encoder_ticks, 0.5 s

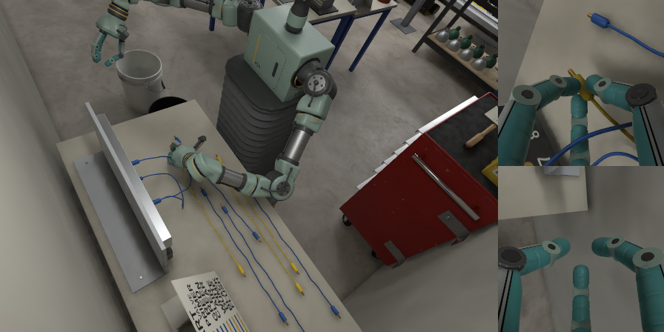R joints 79 53 -57 103 102 -94 104, 614 -273 292, 58 26 -77, 74 -56 37, 26, tips 0 -21 147, 18 11 147, -18 11 146. L joints 43 30 -42 94 114 -87 35, 505 42 76, 0 -77 -63, -86 32 -39, 9, tips 0 14 147, 8 -4 145, -12 -9 147. Torso joints 361. Base. Camera 794 625 1018, -45 -35 -83, -80 56 20
2951,2656,1404,3214,3209,979,3229,26,0,-21,147,18,11,147,-18,11,146,2540,2390,1567,3116,3343,1054,2451,9,0,14,147,8,-4,145,-12,-9,147,361,0,0,2048

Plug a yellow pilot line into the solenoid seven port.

2952,2656,1404,3213,3209,979,3228,27,0,-21,147,19,11,146,-19,11,147,2591,2430,1502,3361,3101,1037,2881,7,0,12,146,9,-5,146,-10,-6,146,360,0,0,2048
